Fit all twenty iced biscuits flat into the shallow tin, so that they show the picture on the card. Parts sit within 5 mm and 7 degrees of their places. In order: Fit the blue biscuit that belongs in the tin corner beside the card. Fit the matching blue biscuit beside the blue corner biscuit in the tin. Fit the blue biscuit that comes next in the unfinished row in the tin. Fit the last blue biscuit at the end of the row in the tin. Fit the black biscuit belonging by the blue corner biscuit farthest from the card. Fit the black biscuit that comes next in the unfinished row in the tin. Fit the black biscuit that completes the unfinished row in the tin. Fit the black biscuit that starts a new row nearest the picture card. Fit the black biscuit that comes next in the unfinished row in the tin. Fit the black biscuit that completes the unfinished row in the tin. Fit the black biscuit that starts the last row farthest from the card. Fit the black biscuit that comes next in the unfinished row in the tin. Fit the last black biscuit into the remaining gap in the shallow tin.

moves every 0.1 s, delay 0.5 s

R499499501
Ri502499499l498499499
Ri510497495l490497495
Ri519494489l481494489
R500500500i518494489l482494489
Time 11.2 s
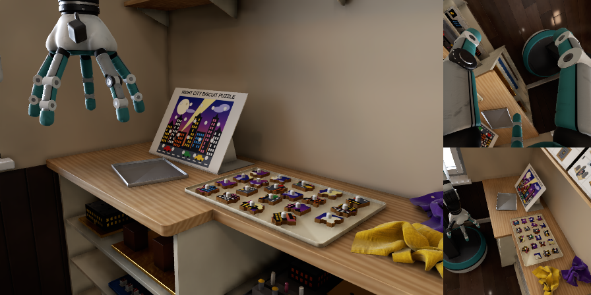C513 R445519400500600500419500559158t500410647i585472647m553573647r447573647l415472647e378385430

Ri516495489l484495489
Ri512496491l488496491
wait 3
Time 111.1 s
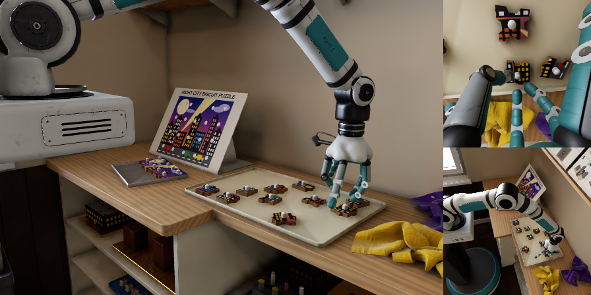C513 R577580460500600500596500473025t500480647i613463629m512517647r488516647l389464631e504452430

Rt500505500m497495500r503496500
Rt500505500m497496500r503496500
Rt500504500r503496500
Rt500502498i501499499m498497498r501498498
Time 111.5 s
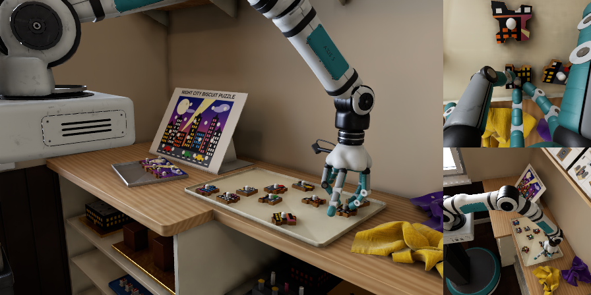C513 R577585460500600500596500473020t500482646i613463629m510514647r489515646l388463630e505456430

R499495499t500506496i498500501m496494496r503496497l502501502
R499490499t500508495i495502505m495493495r504495496l506502505
R497484501t500508495i494502505r504495496l508503507
R493480504500499500500t500509495i494502505m494493495r504494496l508503506
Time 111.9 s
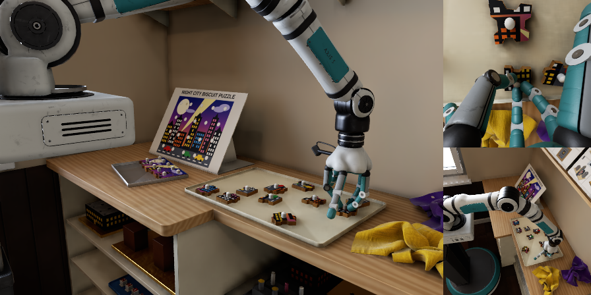C513 R577586460500600500596500473010t500487647i612464630m507510647r492511647l388463630e505456430

R482479511500496500500t500509495i494502505m494492494r505494496l505502503
R471481519500493500500i494502505
R458486528500490500500i494502504l499500500
R448492535500487501500i497501502
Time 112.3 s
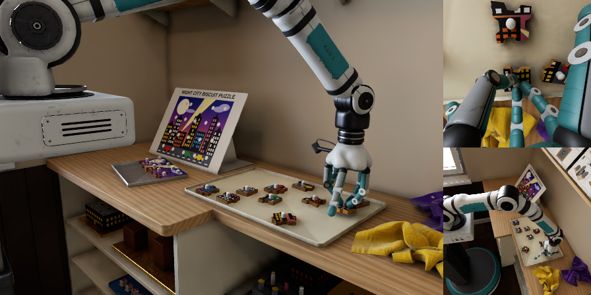C513 R576581461500600500596500473008t500488645i607465634m507509646r493510646l396466637e504453430

R442497537500486501500
R440500537500486500500t500510495i497501502l499499499
R440500536500486500500m494492494l501500501
R441499536500486501500
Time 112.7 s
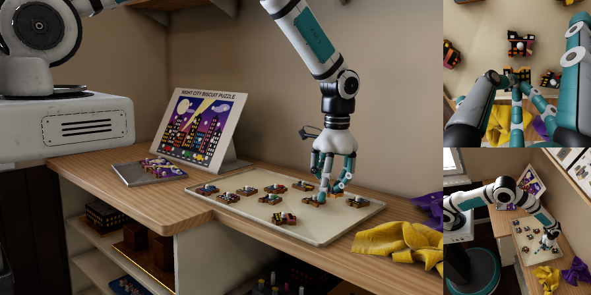C513 R565574468500600500599500483007t500488645i601467639m506509646r493509646l403469642e497443434

R443498537500486501500
R445498538500486501500
R444499539500486501500m494491494l499500499
R443500539501486501500
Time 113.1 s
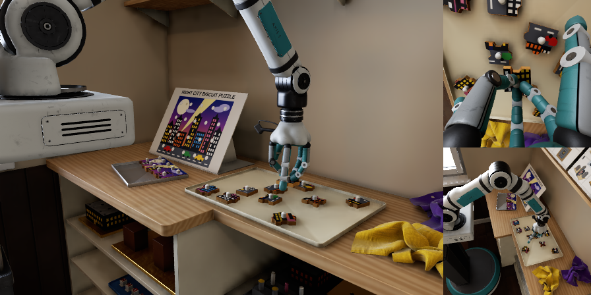C513 R539574485501600500600499505007t500489646i598468641m506509646r493510646l400468640e485435443

R442499539501486500500l500500499
R443499539501486500500l503501502
R443499539501486501500l505501503
R443500538500486501500l505502503
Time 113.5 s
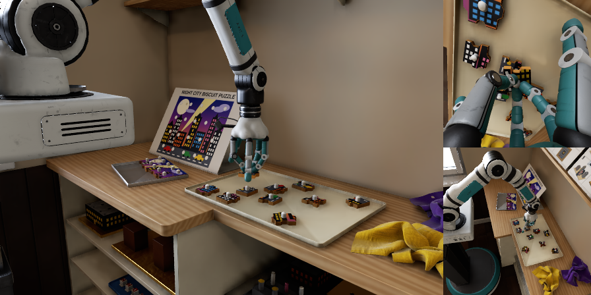C513 R513574502500600499597500526007t500489646i596469642m507509646r493510646l402468641e472432452

R442500538500486501500l502501501
R442500538501486501500l502500501
R442499537501486501500
R442499536500486500500l502500501
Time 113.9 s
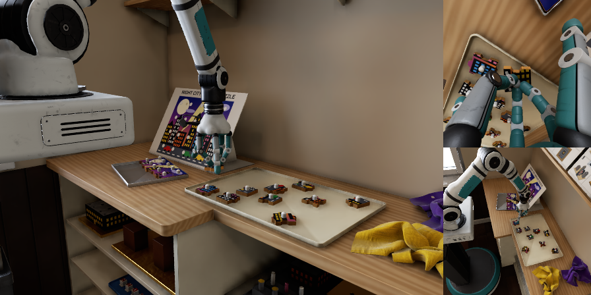C513 R488574519500600500589500546007t500489646i596469642m507509646r493510646l403469642e459432461

R443499538501486500500
R444500539501486501500
R445499538500486501500
R446499536500487501500
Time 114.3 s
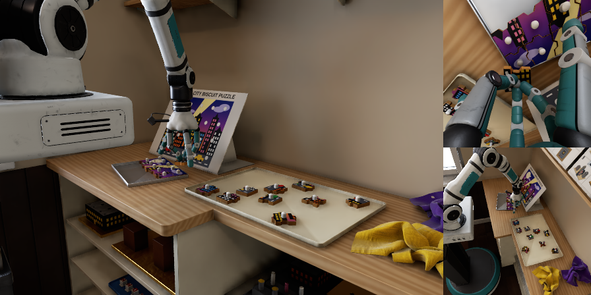C513 R462575536500600499577500564007t500489646i596469642m507509646r493510646l407469644e445436469

R454503530501489501500
R465508523501491500500
R479512513501495500500
R490513505501498501500
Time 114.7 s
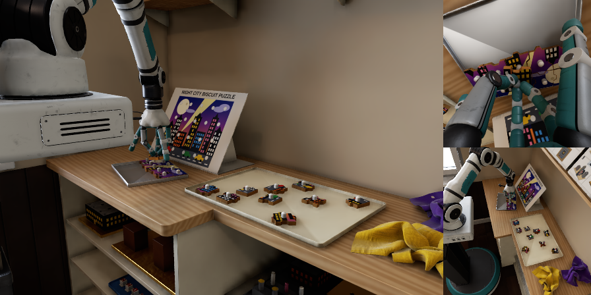C513 R437575553500600499561501579007t500489646i596469642m507509646r493510646l408470644e432445477

R497510501
R500507499
hold
R500500499
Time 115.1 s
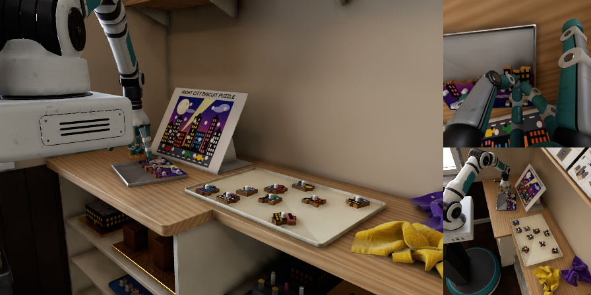C513 R420578564500600499550501586007t500489646i596469642m507509646r493510646l408470644e424455482

R500499499
hold
hold
hold
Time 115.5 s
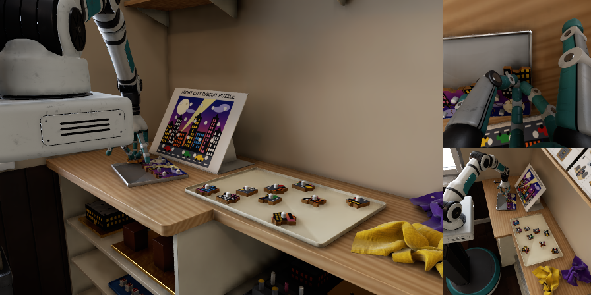C513 R420582564499600500550501587007t500489646i596469642m507509646r493510646l408470644e424458483

R501498498
hold
Rt500510494m493491494r506495496
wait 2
R499498498500501499500
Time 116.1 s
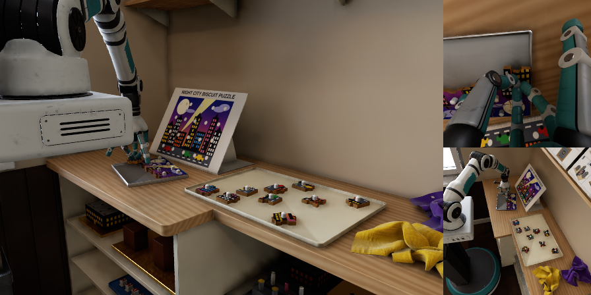C513 R420582564499600500550500587007t500489646i596469642m507509646r493510646l408470644e424458483

R499498498500504499500
R499499498500504500500
R500501498
R500503498
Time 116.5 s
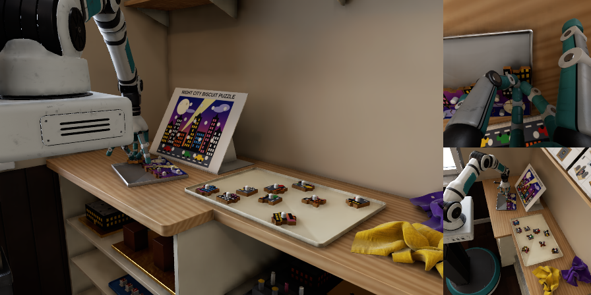C513 R420582564500600500550500587007t500489646i596469642m507509646r493510646l408470644e424458483

R499503498
R499504498
R500504499
R501504500
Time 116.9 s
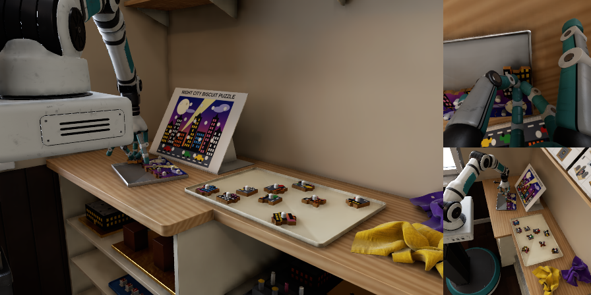C513 R420583564500600500553500585007t500489646i596469642m507509646r493510646l408470644e424458483

hold
hold
hold
R499499499500501500500t500507496m494494495r503496497
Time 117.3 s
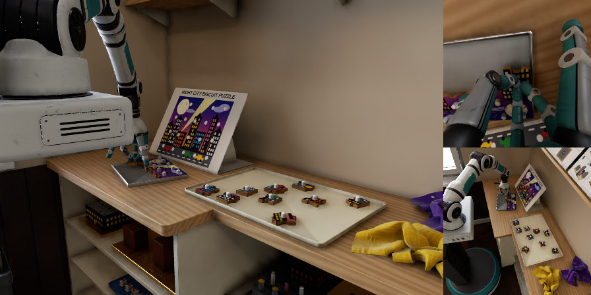C513 R420585564500600500553500585007t500489646i596469642m507509646r493510646l408470644e424459483

R499500499500502500500t500502499m498498499r501499499
Rt500499500m501500500r500501500
Rm501501500r500501500
Rt500499500
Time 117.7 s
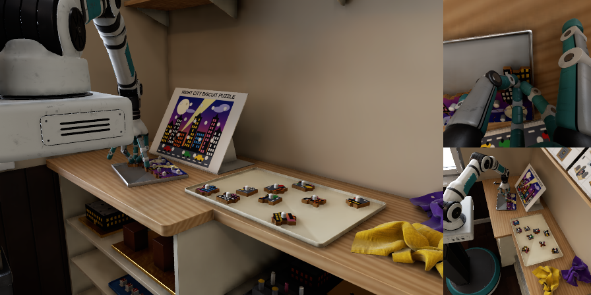C513 R420586564500600500554500584007t500489646i596469642m507509646r493510646l408470644e424460483

R500498498m501501500r500501500
R500494499t500497500m502503500r498503500
R500489500t500494500i506498496m505507500r496506500l492498495
R502483498t500494500i509497493m504506500r496505500l488496492
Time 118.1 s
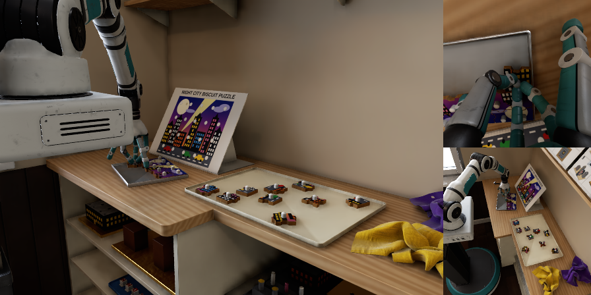C513 R420586564500600500555500584010t500487646i596469642m508510647r492511646l408470644e424460483

R506480494i509497493m503504500l487496491
R517478487i509497493m501501500l488496491
R529480480i509497493l490497492
R542486472t500499500
R552492466500500500500i503499497
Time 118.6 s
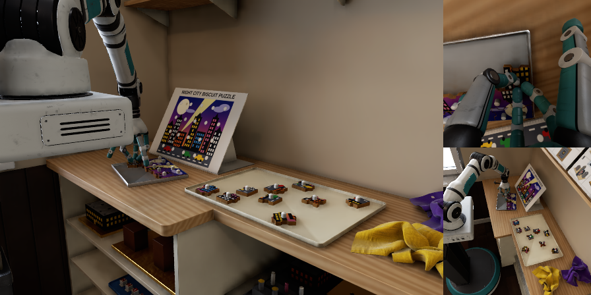C513 R420582564500600499555501584022t500482646i601467639m511515646r489515646l402468641e424458482

R557497464l498499498
R557500463i502499498
R557501462i503499497
R557499461
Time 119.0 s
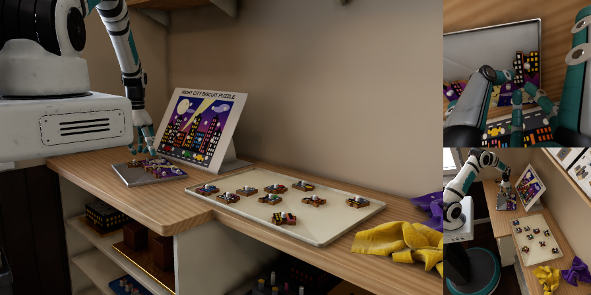C513 R432574557500600500555500584025t500480646i611464631m512516646r488517646l389464631e430446478

R557498460i501500498
R555498460500499499500
R555498462i502499498
R557499463
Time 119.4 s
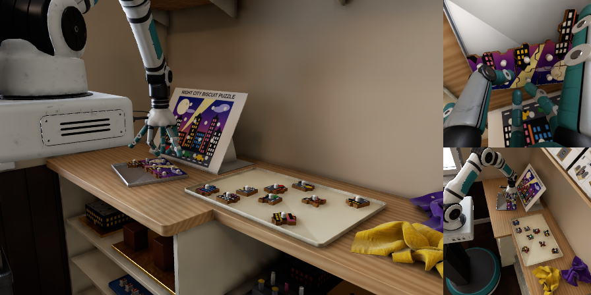C513 R455574543499600500555500584025t500479646i611464631m512516646r488517646l388463629e443438471

R558498465
R557498465499500500500i502500498
R557498465
R556500464
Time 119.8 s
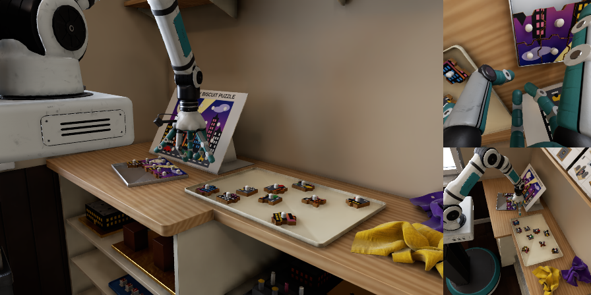C513 R483574525500600501554500584025t500479646i610465632m512516646r488517646l387463629e457433463

R556500462i502499498
R556499461500499499500
R556499462
R556499463i501500499
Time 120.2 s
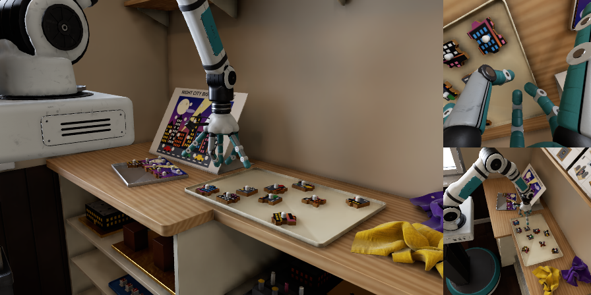C513 R505574512499600500554500584025t500479646i612464630m512516646r488517646l387463629e470433456

R556501463
R553505464
R544508470
R533510477i502499498
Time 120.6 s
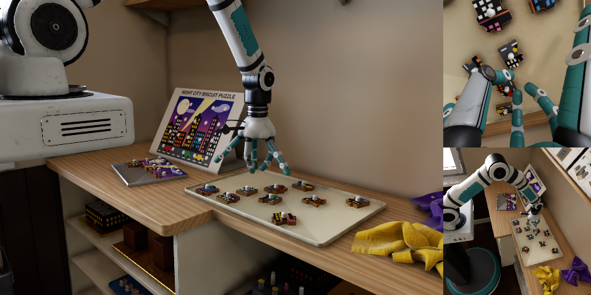C513 R531574496499600500553500585025t500479646i612464630m512516646r488517646l387463629e482436447

R519508486
R509506494
Ri501500499
hold
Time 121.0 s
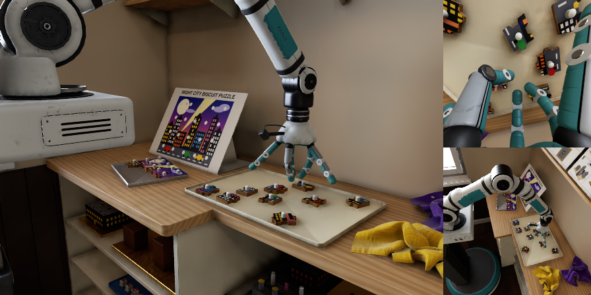C513 R557576479499600500553500585025t500479646i611464631m512516646r488517646l387463629e494443440

hold
R499499499i501499499
hold
R499500499
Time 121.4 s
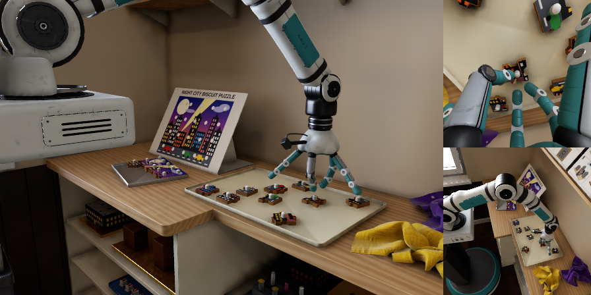C513 R563579476499600500553500585025t500479646i613463629m512516646r488517646l387463629e497448438

hold
hold
hold
R499502499
R498506499t500501500m499499500
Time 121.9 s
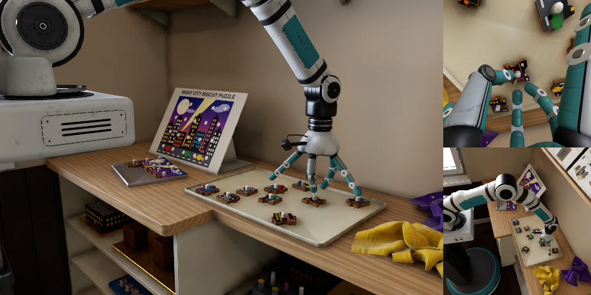C513 R562579476500600500553500585025t500479646i613463629m512516646r488517646l387463629e497447438

R498511499m499500500
R499513499t500504498i498501501m498497498r502497499l502501502
R500510499t500502500i500501500m499498500r501498500l499500500
R500505499t500505501i501500499m497496501r503496501
Rt500507501m496494501r504494501
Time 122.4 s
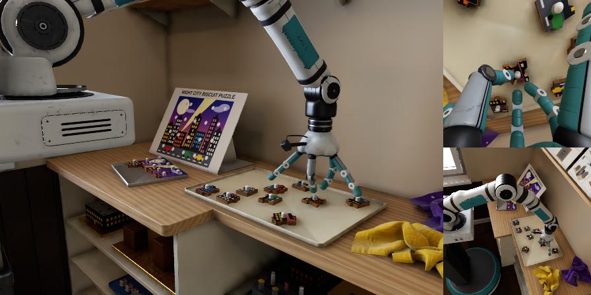C513 R562580476500600500553500585025t500479646i613463629m512516646r488517646l387463629e497448438

R499500499t500504500m497496500r502497500
Rt500504500m497496500r503495500
R500499499t500503498i499500501m498497498r502497498
R500495499t500506496i494502505m496495496r503495496l502501502
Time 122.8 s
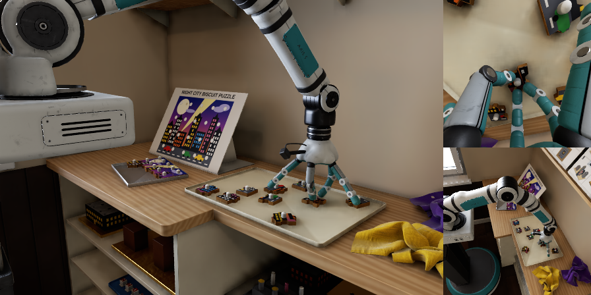C513 R562585476500600500553500585020t500482646i612464630m511514646r489515646l387463629e499451439

R499490500t500506496r503496497l506502505
R497484501t500507496i494502505m496495496r503496497l508503507
R493479502i494502505l507502506
R482479508i494502505l505501503
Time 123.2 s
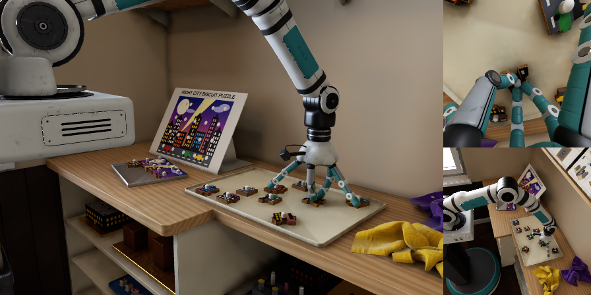C513 R562586476500600500553500585010t500488647i613463629m508511647r492511647l388463630e499451439

R470482516500501500500i494502504l503501502
R456489525500502500500i494502504l503501502
R445494531500503500500i493502504l505502503
R440497534i493502504m497494497
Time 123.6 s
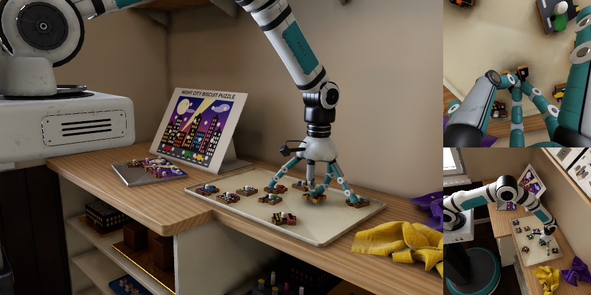C513 R561581476500600500553500585008t500489645i607465634m507510646r492510646l396466637e496447439

R439498536500502501500t500508496i493502504m496493496r504495497
R439499536500503501500i494502503r505495497l504501502
R440500535t500509495i495502503m495492495r505494496l504501502
R440500535501502501500t500510494m494492494r506494495l504501502
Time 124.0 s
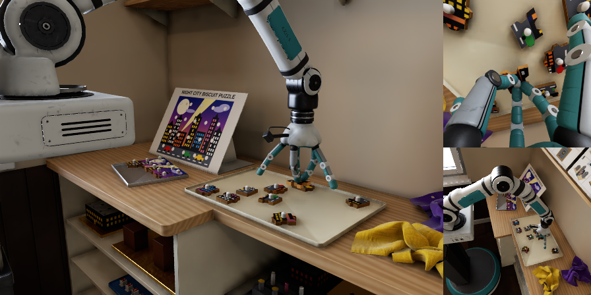C513 R546575485500600500555500584008t500489645i600468639m507510646r493510646l400467640e486437444

R440500534501503501500l504501502
R440499533
R439498533500502501500
R438498533500503501500
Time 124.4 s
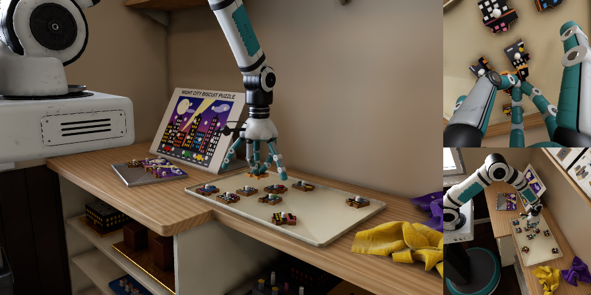C513 R519574500500600499558500581008t500489646i592470644m507510646r493510646l405469643e473433453

R438498532501503500500
R438499532501502500500
R439499533500502501500
R440499534500502501500
